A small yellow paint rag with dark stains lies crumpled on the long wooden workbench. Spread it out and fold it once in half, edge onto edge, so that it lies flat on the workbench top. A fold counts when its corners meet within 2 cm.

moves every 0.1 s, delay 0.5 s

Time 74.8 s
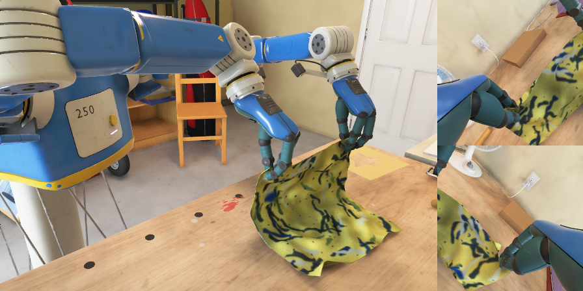C523 R525568381500600500567501426000t515540625i522549625m506546625e447509342 L570569414499600501453499588000t515458625i522448626m504451626e519535509

L499499500
hold
hold
hold
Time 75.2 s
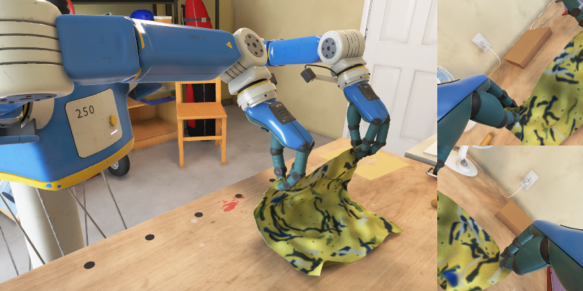C523 R528569376500600500567500425000t515540625i522549625m506546625e447511341 L573570410500600500452500588000t515458625i522448626m504451626e520536501

hold
R506502495 L506504494
R513507488 L513511487
R518517482 L518521480
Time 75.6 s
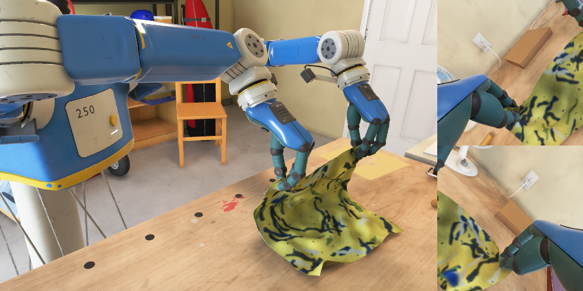C523 R528569376500600500567500425000t515540625i522549625m506546625e447511341 L573571410500600500452500588000t515458625i522448626m504451626e520536501

R517527480 L518528479
R514535482e507518499 L515533481
R510538485e506518499 L511534485
R506536489 L507532489
R504533493 L504531493
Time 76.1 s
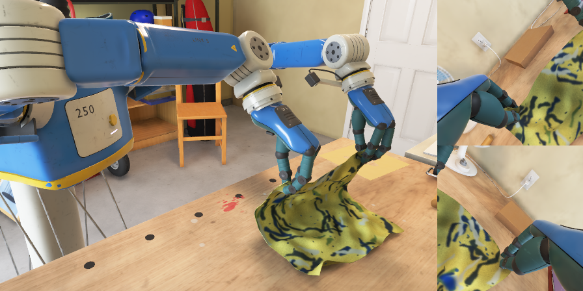C523 R531571374500600500567500425000t516540625i522549625m506546625e448513341 L576573407500600500452500588000t515458625i522448626m504451626e520537498

R502531496 L502528495
R501529498 L501525496
R500525498 L501523497
R500521498 L501519499
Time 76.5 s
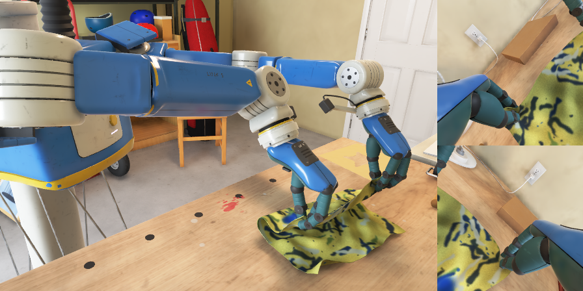C523 R537584367500600500567500425000t516540625i522549625m506546625e450519340 L582586400499600500452500588000t515458625i522448626m504451626e520542487

R500513499 L499511500
L499504501
hold
hold
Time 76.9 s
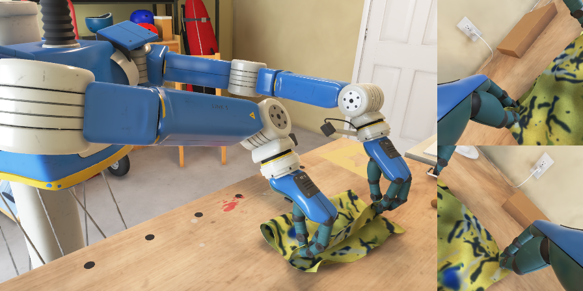C523 R538597365500600500567500425000t516540625i522549625m506546625e452525340 L583597398500600500452500588000t515458625i522448626m504451626e518548482

hold
hold
hold
hold
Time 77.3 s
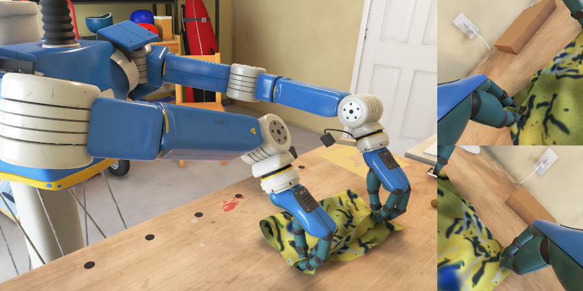C523 R538601365500600500567500425000t516540625i522549625m506546625e452529340 L584601397500600500452500588000t515458625i522448626m504451626e518550480

L498499502
hold
hold
L499498501
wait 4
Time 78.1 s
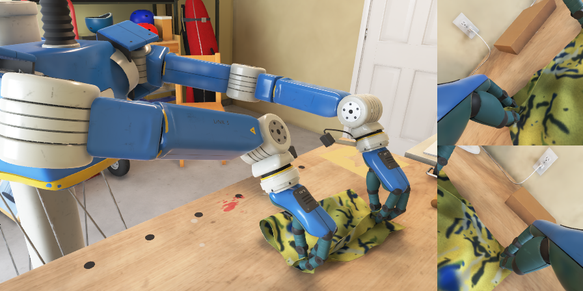C523 R538601365500600500567500425000t516540625i522549625m506546625e452529340 L583601397500600500452500588000t515458625i522448626m504451626e518551481

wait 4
Rt504532484m499491494 Lt504468484i497521490
Rt502521491i498489495m499499497 Lt503480491i498512494m500503497
Rt500500498i499506500m499513500 Lt501502498i499492500m500489500
Rt500486500i500517500m499518501 Lt501515500i499485500m500484500
Rt500483500i500518500m499515500 Lt500519500i499482500m500486499
Rt500484500i500516499m499514500 Li500488500m500488500
Rt500493500i500506500m499507500 Lt500507500i500496499m500494500
Rt500499500
Lt500499500i500501500
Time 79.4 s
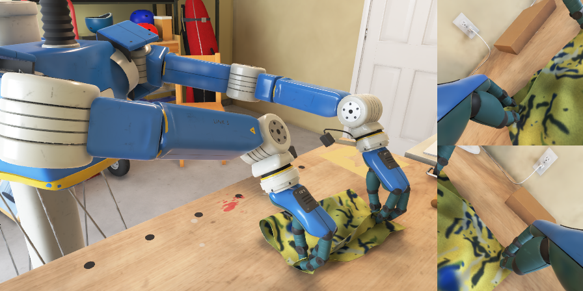C523 R538601365500600500567500425000t515541624i521551626m505549625e452529340 L584601397500600500452500588000t515458624i522447626m504448625e518551480

Ri500499500
hold
hold
R500489496 L502489498
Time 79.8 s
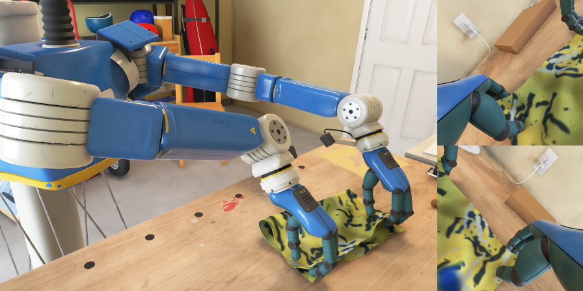C523 R538601365500600500567500425029t515524624i521569625m504568625e452529340 L584601398500600500452500588029t515475624i521431625m504432625e518551481

R501479492e497489499 L506479495
R502467488 L508467493
R500463490 L506462496
R493468503 L497468507
R486478519 L486478519e509490538
R481486532 L478487530e511496555
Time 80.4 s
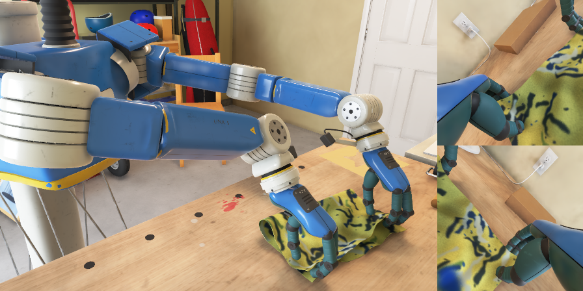C523 R538601365500600500567500425029t515525624i521569625m504569625e452529340 L584601397500600500452500588028t515475624i521432625m504431625e518550480

R479488539 L472489536e507495561
R477489541 L470490537e503499556
R480492533 L474492531e500499544
R485493524 L480493521e499497529
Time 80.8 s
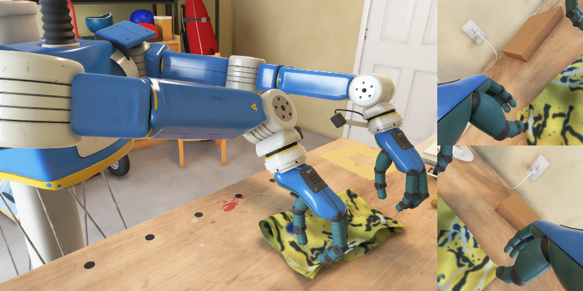C523 R538589361500600500567500425029t515525624i521569625m504569625e450523339 L586588396500600500452500588028t515474624i521432625m504431625e517544475

R492497512 L489496510e499498513
Le500499502
hold
hold
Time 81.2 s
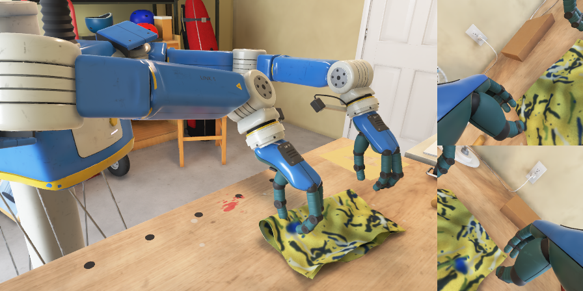C523 R531585374500600500567500425029t515525624i521569625m504569625e450519340 L578585408501600500452500588028t515474624i521432625m504431625e520542498

R499501501 L498500500
R500506508 L495506499
R502514516e513506511 L492514498
R503523518e515511512 L492524498
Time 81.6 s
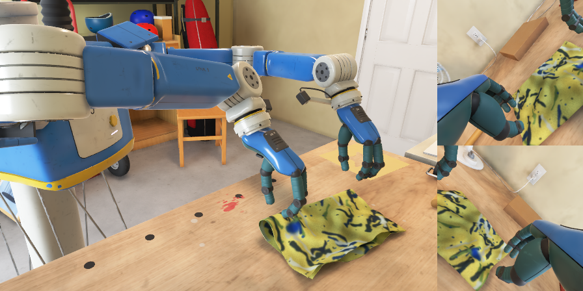C523 R527583381500600500567500425029t515525624i521569625m504569625e451518342 L573583413500600500452500588028t515474624i521432625m504431625e520541506

R503529514e514514511 L494529499
R501532507 L496532499
R499532502 L497531499
R499526500 L498526499
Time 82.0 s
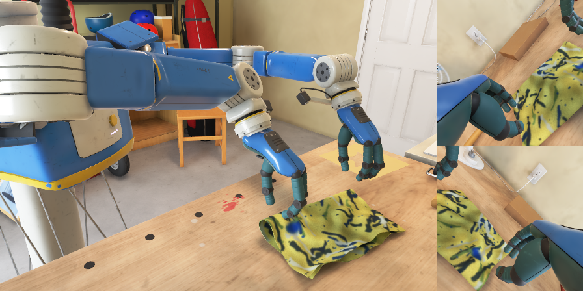C523 R528584381500600500567500425029t515525624i521569625m504569625e452518342 L573584413500600500452500588028t515474624i521432625m504431625e520541506

R498520500 L498520500
R499510500 L499510500
hold
hold
